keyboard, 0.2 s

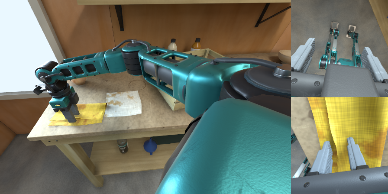R -309 424 351, 1 100 -5, -9 5 99, 32. L -311 194 34, 0 100 0, 63 0 77, 94. Camera 439, 0 67 75, 100 0 0

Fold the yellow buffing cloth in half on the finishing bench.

R> w1
